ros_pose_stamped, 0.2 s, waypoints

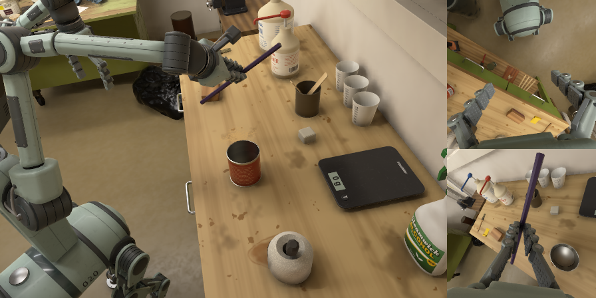R 550 -456 1140, 78 6 -63, -41 -70 -58, 11. L 404 -56 1082, 0 0 -100, 0 100 0, 116. Camera -21 -898 1591, 53 49 -69, 59 -80 -12
right_pose: {position: {x: 0.5495, y: -0.4557, z: 1.1405}, orientation: {x: -0.837, y: 0.336, z: -0.387, w: 0.192}}
right_gripper: {position: 0.0106}
left_pose: {position: {x: 0.4037, y: -0.0557, z: 1.0822}, orientation: {x: 0.001, y: -1.000, z: 0.000, w: 0.001}}
left_gripper: {position: 0.1160}

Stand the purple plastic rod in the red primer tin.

right_pose: {position: {x: 0.5293, y: -0.4681, z: 1.1469}, orientation: {x: -0.843, y: 0.217, z: -0.469, w: 0.148}}
right_gripper: {position: 0.0000}
left_pose: {position: {x: 0.4038, y: -0.0557, z: 1.0824}, orientation: {x: 0.001, y: -1.000, z: 0.000, w: 0.000}}
